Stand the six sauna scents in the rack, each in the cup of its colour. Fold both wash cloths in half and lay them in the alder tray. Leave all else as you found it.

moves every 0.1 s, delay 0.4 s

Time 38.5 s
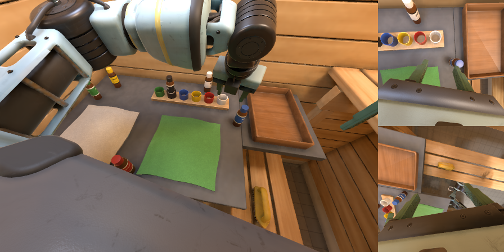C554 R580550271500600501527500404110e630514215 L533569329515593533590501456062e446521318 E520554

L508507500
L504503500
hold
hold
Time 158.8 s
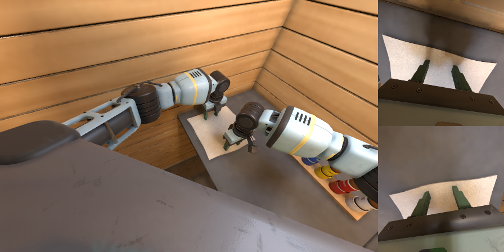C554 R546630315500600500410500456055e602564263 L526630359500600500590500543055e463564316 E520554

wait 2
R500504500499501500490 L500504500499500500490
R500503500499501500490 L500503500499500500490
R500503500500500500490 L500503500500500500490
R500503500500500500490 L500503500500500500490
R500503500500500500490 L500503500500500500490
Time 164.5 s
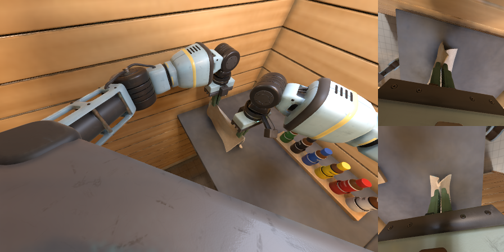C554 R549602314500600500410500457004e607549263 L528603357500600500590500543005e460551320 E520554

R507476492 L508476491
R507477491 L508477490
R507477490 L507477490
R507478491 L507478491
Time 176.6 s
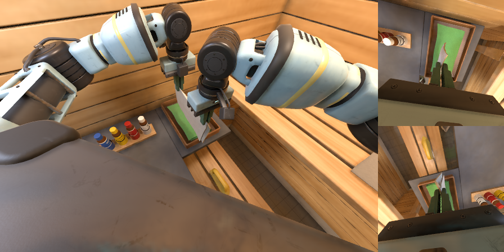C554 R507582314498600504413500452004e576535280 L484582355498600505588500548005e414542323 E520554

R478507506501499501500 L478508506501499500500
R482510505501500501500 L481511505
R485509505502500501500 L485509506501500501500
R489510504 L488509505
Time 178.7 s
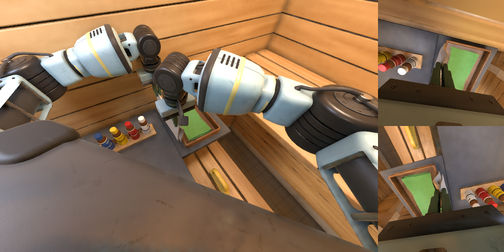C554 R486594320496600507414500450004e558541283 L462594361496600507587500550005e399546317 E520554

R505512503 L505512503
R508513504499500500500 L507513504500500499500
R510514505 L510514505
R512514507 L512515507
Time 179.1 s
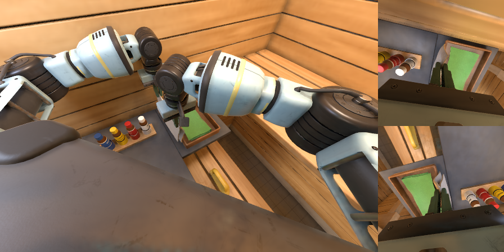C554 R487595320496600507414500450004e559542283 L463595361496600507587500550005e400547317 E520554

R513513507500500499500 L513514508499500500500
R514512507499500499500 L513512508
R514512507 L514512507500500499500
R514512508e507503499 L513512507
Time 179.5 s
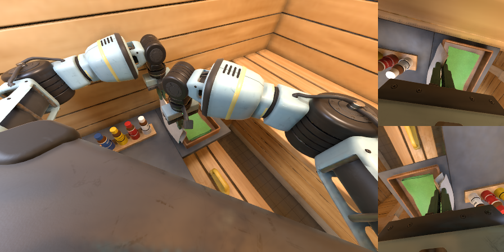C554 R490601322496600506414500450004e561545283 L466601363496600507587500550005e403549318 E520554

R513512507 L513513507500500500500
R513512507499500499500 L513512508499500500500
R514512508 L513512509e517502504
R514512508 L513511509500500499500e517501503
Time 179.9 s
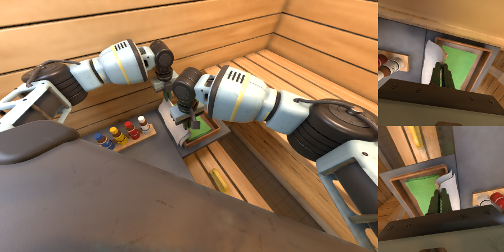C554 R496607325497600505414500450004e564548282 L472607366497600506587500550005e411553321 E520554

R514512508 L514511508e518503503
R514511508499500500500 L515511508500500499500
R514513507 L514513508
R514511508500500499500 L514510509
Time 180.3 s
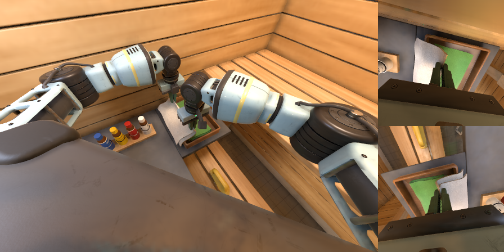C554 R501611328498600504414500450004e566550282 L477612369497600504587500550005e417554322 E520554

R514510508500500499500 L513511507500500500500
R513508507 L512509506
R511507506 L511507506
R509506504 L509505505
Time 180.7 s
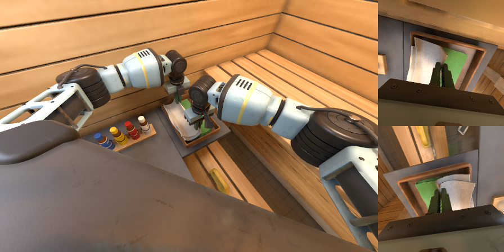C554 R507617332497600503414499450005e568553281 L483617373498600504587500550005e425556323 E520554

R506505503 L506504504
R504503502 L504503503
R503501502 L503502502
hold
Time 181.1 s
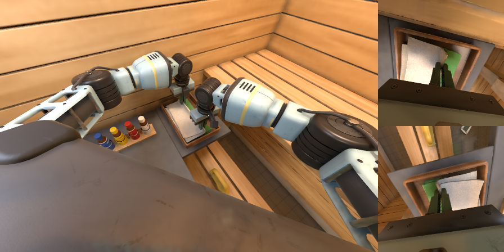C554 R513621335498600503414500450004e569554280 L489621376498600503587500550005e433558323 E520554

R500500500
hold
hold
hold
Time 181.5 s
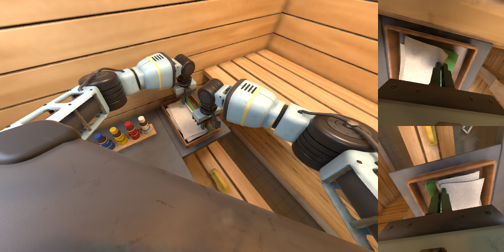C554 R515622336498600503414500450004e569555280 L491623377498600503587500550005e436558323 E520554

R501501500 L501500501499500500500
R502501501 L502500501
R504502502 L504501501
R505502502 L505502502
R506502502 L506502502
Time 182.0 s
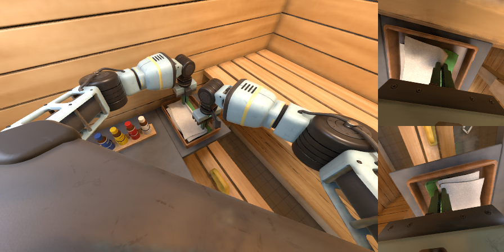C554 R515622336498600503414500450004e570555280 L491623377498600503587500550005e437558323 E520554

R507502502 L506502502
R507502502 L506502503
R506502502 L506502503
R504501502 L505501502
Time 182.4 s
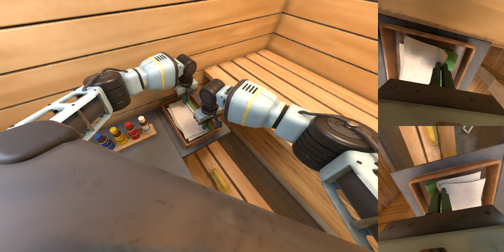C554 R517623337498600503414500450005e570556280 L493623378498600503587500550005e440558323 E520554

L503501501
R501500501
hold
hold
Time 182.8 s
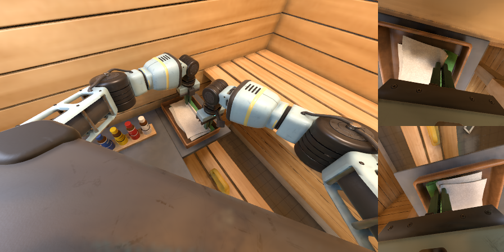C554 R519624338498600503414500450005e571556279 L495624379498600502587500550005e443558323 E520554

hold
R500500500499500500514 L500500500500500500515
R500500500499500500513 L500500500500500500513
hold
hold
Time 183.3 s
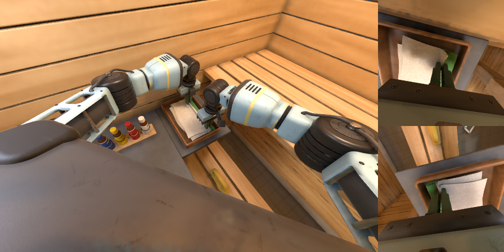C554 R520624338498600503414500450005e571556279 L496624379498600503587500550005e444558323 E520554

hold
hold
hold
hold
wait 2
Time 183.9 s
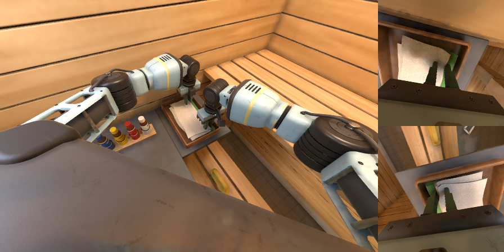C554 R520624338498600502414500450018e571556280 L496624379498600503587500550018e444558323 E520554

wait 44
R501499500501500500500 L500499501
R502498501 L501498501
R504497502 L504496502
R505495503 L505495503
R505492503 L505492503
R505489502 L505489502
R503486500e505489501 L503486500501500500500
R502484499501499500500 L501484499
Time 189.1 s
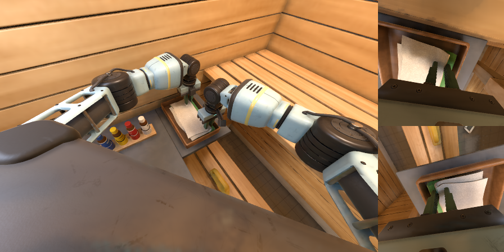C554 R520623339498600503414500450018e572556279 L496623380498600503587500550018e445558323 E520554

R501482499 L500483499
R500482498501500500500 L501482498
R500483497 L500483497501500501500
R500484495501500501500 L499483495
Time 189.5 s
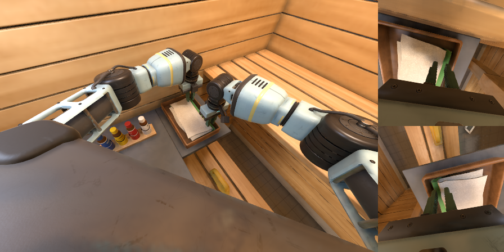C554 R522617339498600504414500450018e574551280 L498618380498600504587500550018e446555323 E520554

R499485492501500501500 L499485492501500501500e489491503
R499485491 L499486491501500501500e489491502
R499487491501500501500 L499487491501500501500
R499488492 L499488493501500500500
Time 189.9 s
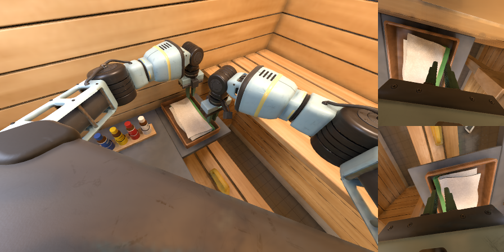C554 R522611338498600505414501449018e576549279 L498611379498600504587500550018e444553324 E520554

R499492493 L499492494501500500500
R499493496501500500500 L499493495
R499496497 L500495496
R500497498 L500497498500500501500
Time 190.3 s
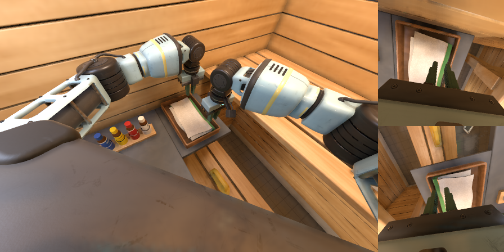C554 R522604335497600507414501449018e580546278 L498605376496600506587500550018e440549325 E520554

hold
hold
hold
R500500499500500500540 L500500499500500500540
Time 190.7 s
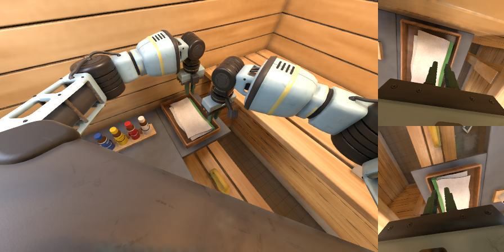C554 R522601333496600508414501449018e582544278 L498602374496600507587500550018e437548325 E520554

R501499497500500501540 L501499498500500500540
R503497495499500501540 L502496495500500500540
R504495493499500500540 L503494493500500500540
R504492491500500500540 L505492491500500500540
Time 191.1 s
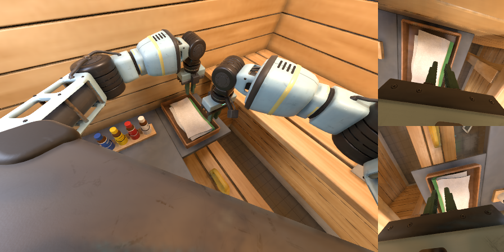C554 R522601332496600508414501449018e583544278 L498601373495600507587500550019e437548325 E520554

R505491489500500500540 L506491488500500500540
R508489486500500500528 L508488485
R509486484e515489493 L508487484
R509485483 L508486483
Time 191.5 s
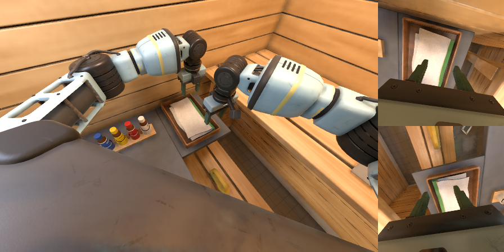C554 R523600331496600507414500449068e584544277 L498600372495600507587500550069e437548325 E520554

R508486483 L508486483
R507489485 L508488485
R507490488 L508489488
R506492490 L505492490
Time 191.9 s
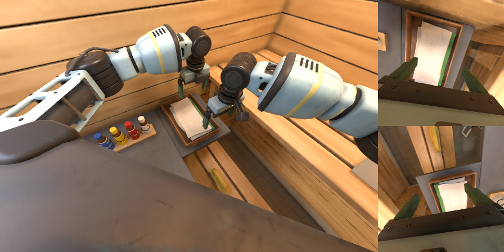C554 R526595325496600508414500449110e590541275 L501595366495600508587500550109e436546325 E520554

R504494492 L503494492
R502496495 L502496495
R501497497 L502497497
hold
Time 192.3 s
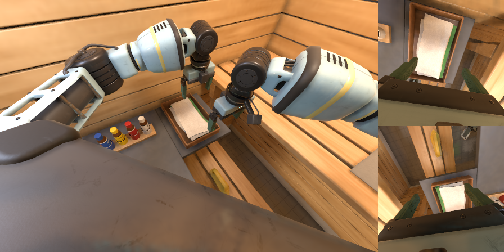C554 R529590319496600508414500449110e596538272 L505590360496600508587500550109e437544325 E520554

hold
hold
R500500500
hold
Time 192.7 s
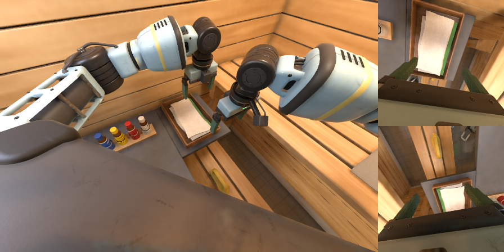C554 R530588316496600507414500449110e598537270 L506588357495600508587500550109e438544325 E520554

hold
hold
hold
hold
